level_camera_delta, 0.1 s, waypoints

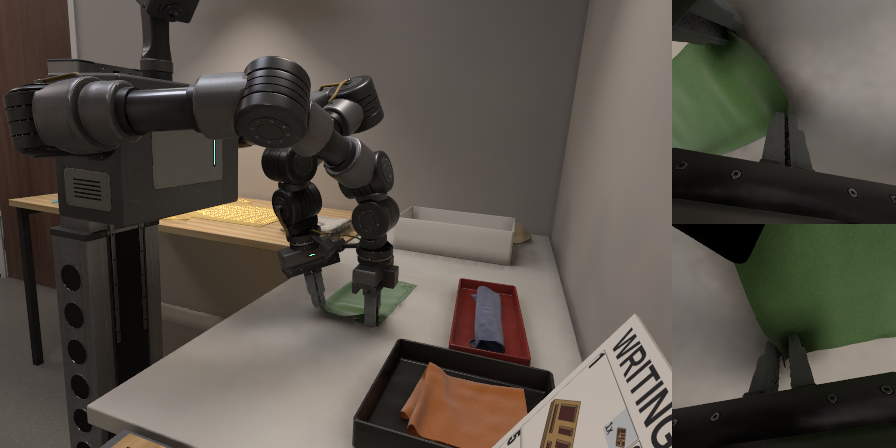R 90 368 816, 4 100 8, 40 -9 91, 12. L -19 350 858, 23 97 9, -91 25 -34, 2. Base. Camera 1161, 1 22 98, 100 -5 0

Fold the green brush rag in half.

R500503502501500500497 L501501500500500501498 B500500500
